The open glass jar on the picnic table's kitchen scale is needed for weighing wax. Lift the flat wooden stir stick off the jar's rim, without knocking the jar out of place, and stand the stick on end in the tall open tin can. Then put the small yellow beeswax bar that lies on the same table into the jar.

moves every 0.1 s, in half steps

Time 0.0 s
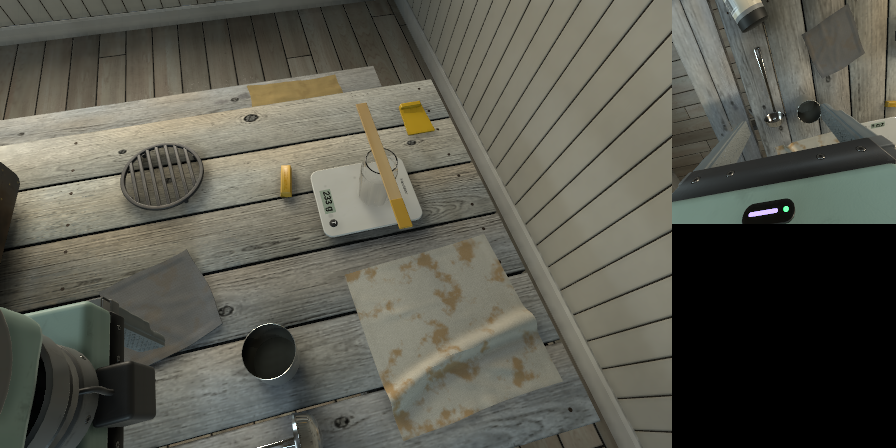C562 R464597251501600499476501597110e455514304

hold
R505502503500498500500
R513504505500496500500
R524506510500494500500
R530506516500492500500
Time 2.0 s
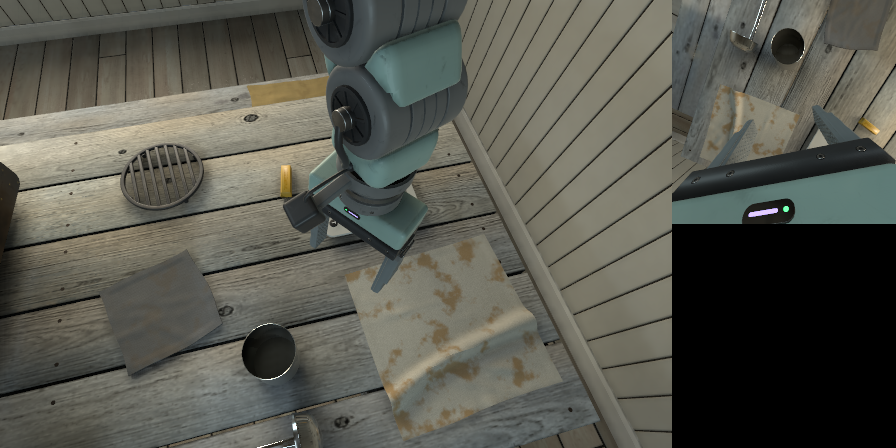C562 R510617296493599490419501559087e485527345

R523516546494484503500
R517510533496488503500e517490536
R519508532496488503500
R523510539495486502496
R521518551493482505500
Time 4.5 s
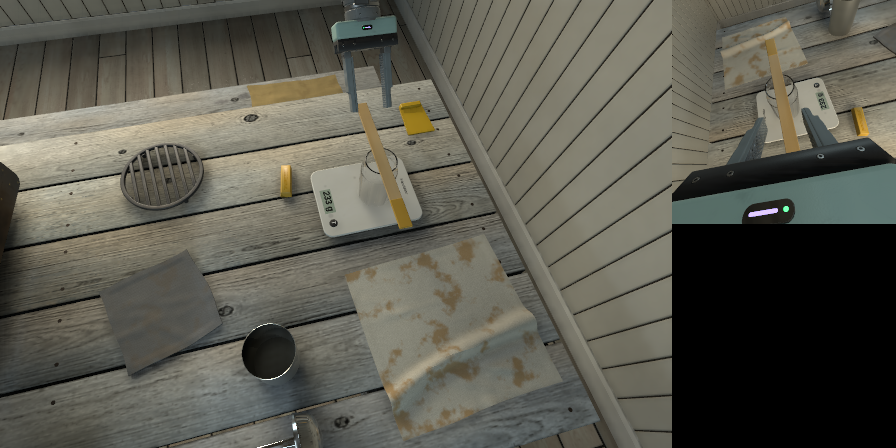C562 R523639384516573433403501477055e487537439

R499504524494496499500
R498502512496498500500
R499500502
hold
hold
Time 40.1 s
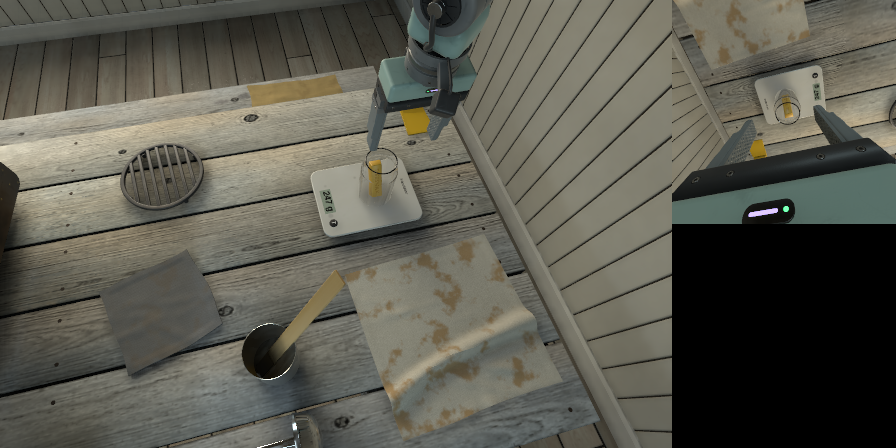C562 R532620348498599511403501477090e500509364

hold
hold
hold
hold
hold
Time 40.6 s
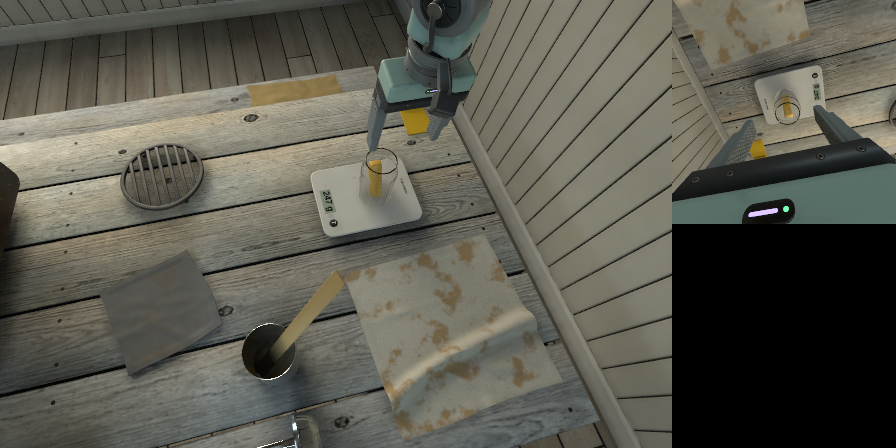C562 R532620348498599511403501477090e500509364

done
